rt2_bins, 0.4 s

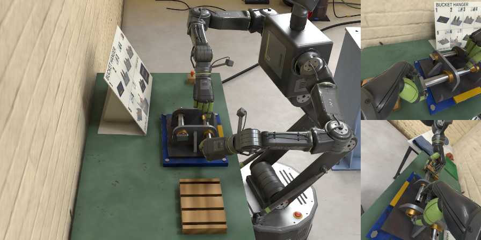R 442 154 962, -1 -2 -100, 23 97 -2, 41, tips 15 8 124, 15 85 126, 6 44 74, -10 40 66, -22 39 60. L 491 342 938, -15 -56 -82, -97 24 1, 22, tips 13 -21 124, 14 -71 125, 7 -45 63, -10 -42 57, -22 -41 51. Base. Camera 1008 1538 2072, -25 -75 -61, -96 29 3

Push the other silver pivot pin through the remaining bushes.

0 126 126 130 136 126 127 147 128 128 129 128 128 128 128 128 128 128 128 128 128 128 128 127 124 128 128 128 128 236 128 128 128 128 128 128 128 128 128 128 127 127 128 128 128 128 128 128
